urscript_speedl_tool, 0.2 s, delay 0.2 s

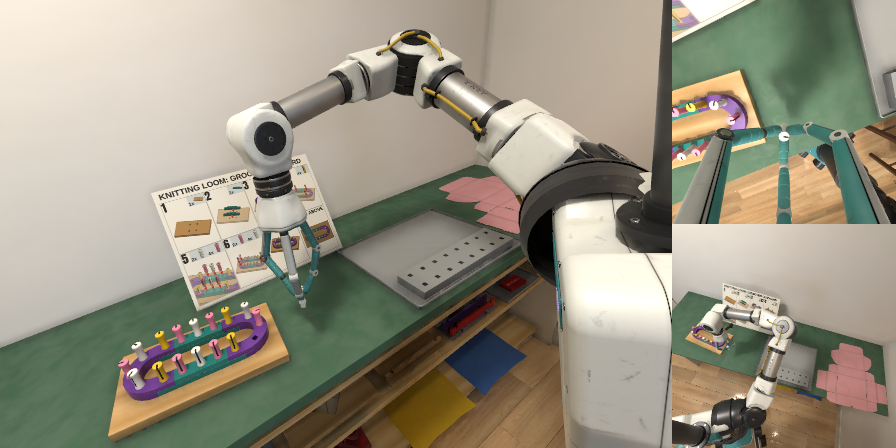R -110 363 471, 3 100 0, 94 -3 -34, 7, tips 0 -10 199, 9 5 199, -8 5 199. Base. Camera 1271, -5 44 90, 99 11 0

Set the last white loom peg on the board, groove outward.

speedl(in_tool([-0.007, -0.007, -0.003, 0.00, 0.00, 0.05]), a=5)
rq_move(255)
set_thumb([0.000, 0.000, 0.000])
set_index([0.000, 0.000, 0.000])
set_middle([0.000, 0.000, 0.000])
set_base([0.000, 0.000, 0.00])
